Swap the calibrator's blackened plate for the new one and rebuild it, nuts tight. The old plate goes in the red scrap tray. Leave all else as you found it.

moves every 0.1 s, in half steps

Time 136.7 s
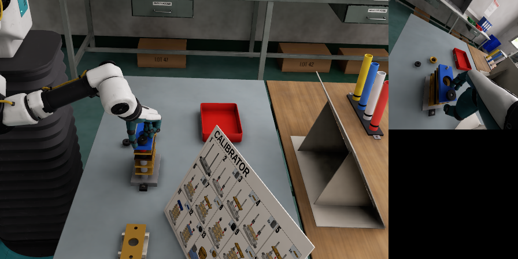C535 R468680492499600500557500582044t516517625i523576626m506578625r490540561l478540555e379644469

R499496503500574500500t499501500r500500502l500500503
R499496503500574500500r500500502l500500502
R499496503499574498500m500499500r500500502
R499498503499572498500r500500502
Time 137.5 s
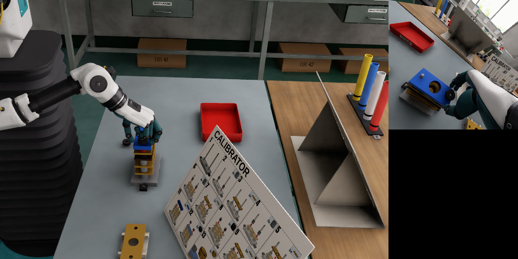C535 R469679491500600501600500498042t515518625i523575626m506575626r490540566l478540559e369654474

R500498504498574501500
R500500504498574501500
R500500504499574503500
R499500503499572503500
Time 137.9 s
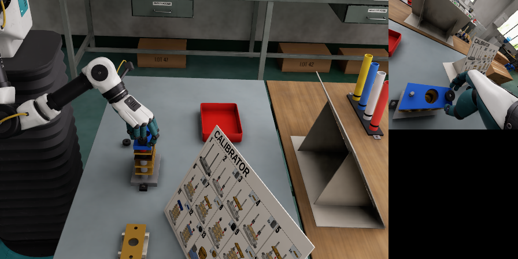C535 R469679492501600501590499457042t515518625i523575626m506575626r490540566l479539560e376669496

R499498503499574503500
R497498504499574503500
R497498504499574503500
R499498503499568503500
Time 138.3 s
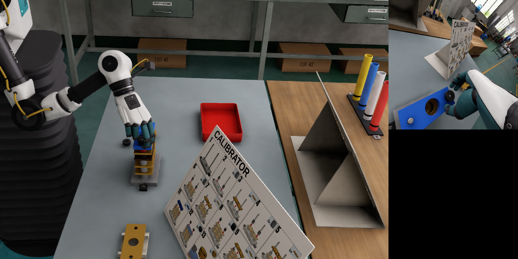C535 R468679491501600501559500419042t515518625i523575626m506575626r490540566l479539560e386673515

R500498504499562503500
R500498504499550503500
R498498505500534500500
R497498504500518500500
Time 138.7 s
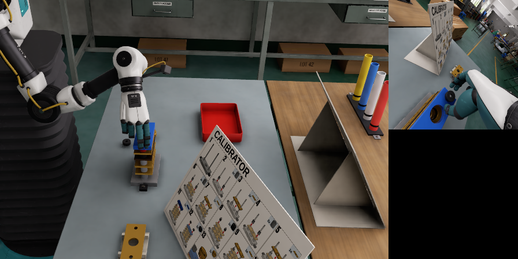C535 R469680492500600500522500402042t515518625i523575626m506575626r490540566l479539560e394671522

hold
hold
hold
R499496503500500500500t500505500i500494500m500495500
R499498503
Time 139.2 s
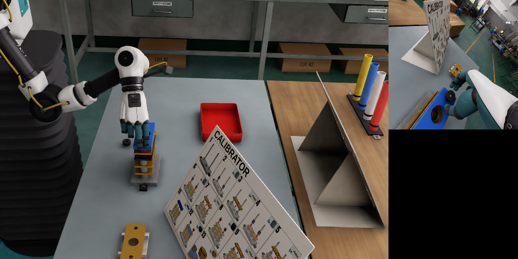C535 R468680492500600500518500402040t515519625i523574626m506574626r490540566l479539560e394671523

Rt500505500i500494500m500495500
R498498501t500505500i500494500m500494500
Rt500505500i500494500m500494500
Rt500505500i500493500m500494500
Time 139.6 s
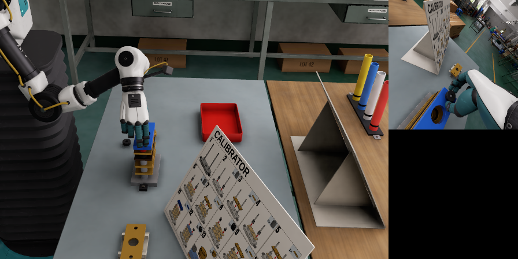C535 R469680492500600500518500402026t515525625i524566626m506567626r490540566l479539560e394671523

Rt500502500i500493500m500494500
Rt500500499i500498500m500494500
Ri500499499m500494500
Rt501513497i499492497m500496497r500500499l500500499
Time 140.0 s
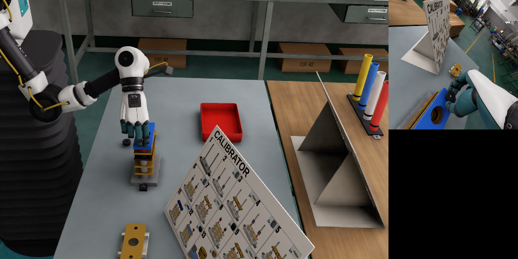C535 R469680492500600500518500402023t515525624i524564626m506561626r490540566l479539560e394671522

R497496504500498500500t502523494i498487496m500492495r500500497l500500497
R497496504500494500500t502525493i498486496m499491495
R499496503500486500500t502522494i498487496m499491496r500500497l501500497
R498496501500476500500t502521494r500500497l501501497
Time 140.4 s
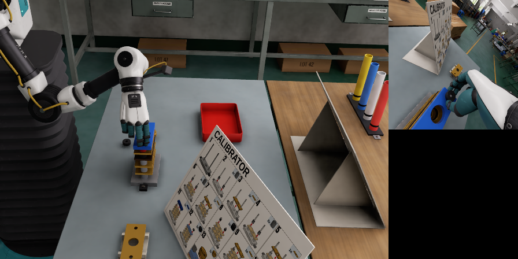C535 R469680492500600500522500403019t515528624i525562626m506561625r490540563l479539557e393671522

R498496501500468500500
R499496503500462500500r500500497l500500498
R499496503500460500500r500501497l500500498
R497496504499458498500
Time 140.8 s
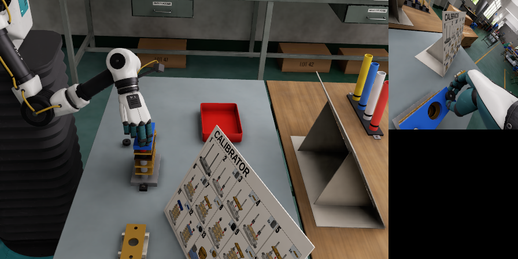C535 R469680492500600500544500410019t515528624i525562626m506561625r490540559l479540554e389673518

R497496504499458498500
R499496503500458500500r500501498l500501499
R499496503500460500500t502523492i497485495m500490495
R496496502500458500500t502521493i497486495m500491496l500501499
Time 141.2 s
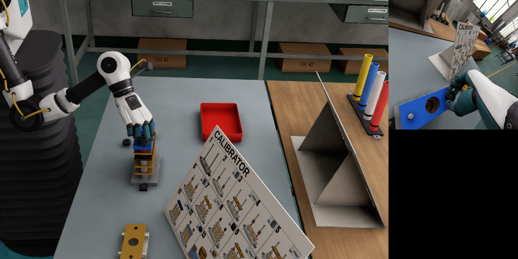C535 R469680492500600500568500427019t515528624i525563626m506561625r490541557l479541552e383673510

R496496502500458500500r500501499l500501499
R496496502500458500500t502521493
R497496504502458499500t502524492i497484494m500489495r500501499
R497494504502460499500t502527491i496482494m500488495r499501499
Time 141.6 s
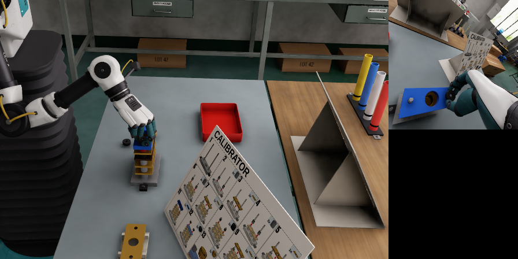C535 R469680492500600500586500449019t516528624i525563626m506562625r490542556l478542551e377670499

R497494504500460500500t502528489m500487494
R497496504500458500500
R497496504500458500500t502527490i497481493
R497496504500458500500
